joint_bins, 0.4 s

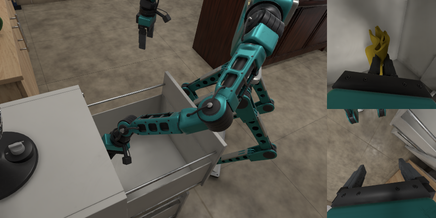R joints 92 0 -101 71 -84 81 -109, 469 63 750, 0 0 -100, 0 100 0, 94. L joints 22 61 -49 68 47 -38 -41, 456 553 515, 40 25 -88, 75 47 47, 13. Torso joints 30. Camera 195 942 1326, 11 -66 -74, -95 -28 11

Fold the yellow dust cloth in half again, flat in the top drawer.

128 128 128 128 128 128 128 255 128 128 128 128 128 128 128 32 128
